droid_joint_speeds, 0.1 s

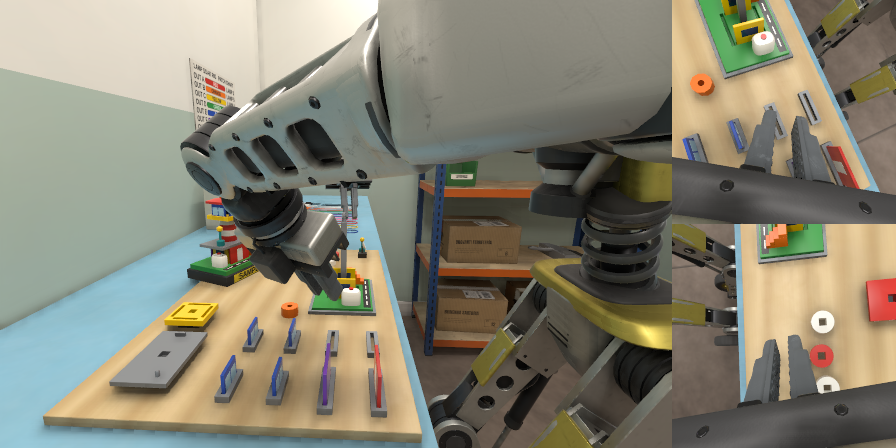R joints 88 72 -93 111 -65 72 -66, 380 -232 126, -8 49 -87, 98 17 0, 10. L joints 85 53 -95 97 -56 76 -85, 395 157 106, -32 -52 -79, -85 52 0, 17. Torso joints 380. Base. Camera 349 543 274, 8 -97 -22, -100 -8 0

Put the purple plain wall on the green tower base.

[0.01, 0.00, 0.00, 0.00, 0.00, 0.01, 0.01, 0.91, -0.05, 0.77, -0.06, 0.49, -0.16, -0.51, 0.54, 0.85, -0.003, 0.000, 0.000, 0.00]
